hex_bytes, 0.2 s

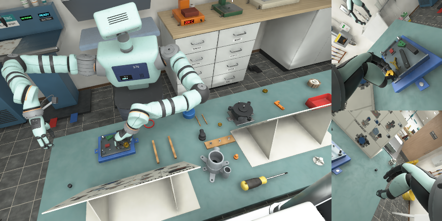R -520 584 400, 0 100 0, 25 0 -97, 35, tips 12 16 105, 18 63 105, 3 63 106. L -238 680 427, 0 100 0, 94 0 33, 15, tips 16 -24 104, 19 -51 104, 4 -52 105. Base. Camera 738, -6 74 67, 100 8 0

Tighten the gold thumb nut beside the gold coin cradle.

80080080080080080090B8008008008008008008008008008008008007FF8038CBFFF7EE7FE7FF800800800800800800800800800
